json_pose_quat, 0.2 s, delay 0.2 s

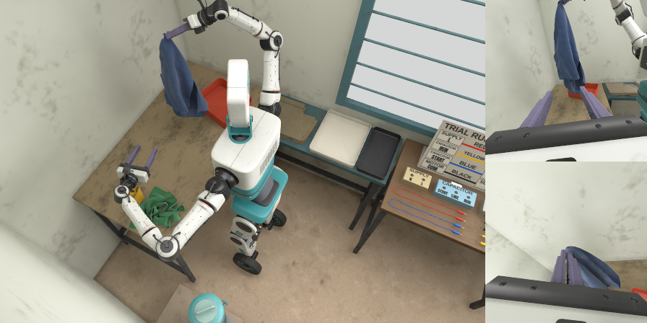R 498 -173 1553, 79 41 -46, 11 -83 -55, 4. L 443 212 1226, 26 -95 -17, -96 -27 -1, 70. Base. Camera -423 773 2596, 28 -44 -85, -88 -48 -4
{"right": {"position": [0.498, -0.173, 1.553], "rotation": [0.284, -0.850, 0.081, -0.435], "gripper": 0.004}, "left": {"position": [0.443, 0.212, 1.226], "rotation": [0.388, 0.608, -0.466, 0.513], "gripper": 0.070}, "base": [0.000, 0.000, 0.000]}

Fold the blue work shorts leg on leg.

{"right": {"position": [0.496, -0.175, 1.550], "rotation": [0.215, -0.858, -0.029, -0.466], "gripper": 0.000}}
